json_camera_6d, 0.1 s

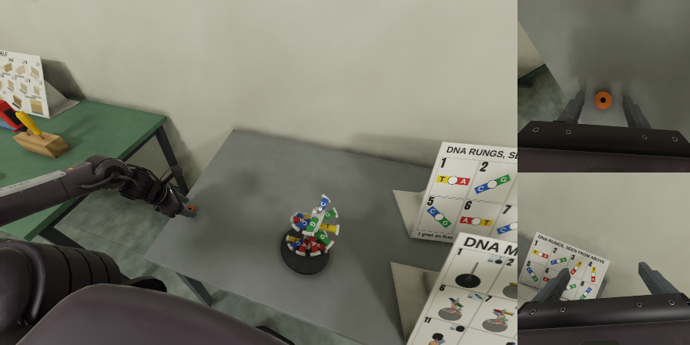R 800 85 145, 8 -58 81, 90 -31 -31, 110. L -237 117 703, 38 42 82, 56 61 -57, 60. Base. Head 26 47. Camera 621, 0 -68 -73
{"right": {"position": [0.800, 0.085, 0.145], "rotation": [-0.427, -0.754, -0.499, 0.901, -0.306, -0.309], "gripper": 0.110}, "left": {"position": [-0.237, 0.117, 0.703], "rotation": [0.738, -0.675, 0.007, 0.560, 0.606, -0.565], "gripper": 0.060}, "base": [0.000, 0.000, 0.000], "head": [0.456, 0.820]}

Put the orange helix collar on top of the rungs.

{"right": {"position": [0.800, 0.085, 0.145], "rotation": [-0.426, -0.754, -0.499, 0.901, -0.305, -0.308], "gripper": 0.110}, "left": {"position": [-0.237, 0.123, 0.709], "rotation": [0.737, -0.676, 0.006, 0.561, 0.606, -0.565], "gripper": 0.060}, "base": [0.000, 0.000, 0.000], "head": [0.454, 0.820]}
